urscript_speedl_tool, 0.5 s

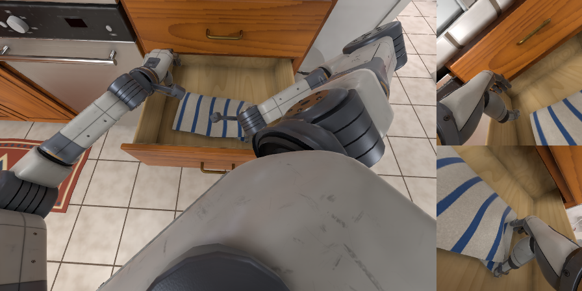R 117 532 298, 15 99 -5, 19 2 98, 96, tips 15 -14 122, 22 108 123, 4 101 125, -13 101 122, -28 100 105. L -140 391 412, 12 87 47, -14 48 -86, 55, tips 15 -12 124, 21 -82 126, 4 -81 125, -12 -82 121, -28 -84 109. Camera 1086, 0 93 38, 100 0 0

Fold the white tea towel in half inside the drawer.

speedl(in_tool([-0.005, 0.001, -0.009, 0.03, -0.01, 0.00]), a=5) # right
rq_move(30) # right
set_thumb([0.000, 0.027, 0.006]) # right
set_index([-0.002, -0.013, 0.006]) # right
set_middle([0.000, -0.005, 0.000]) # right
set_ring([0.000, -0.006, 0.000]) # right
set_little([0.000, -0.005, 0.001]) # right
speedl(in_tool([0.000, 0.000, 0.000, 0.00, 0.00, 0.00]), a=5) # left
rq_move(110) # left
set_thumb([0.000, 0.000, 0.000]) # left
set_index([0.000, 0.000, 0.000]) # left
set_middle([0.000, 0.000, 0.000]) # left
set_ring([0.000, 0.000, 0.000]) # left
set_little([0.000, 0.000, 0.000]) # left
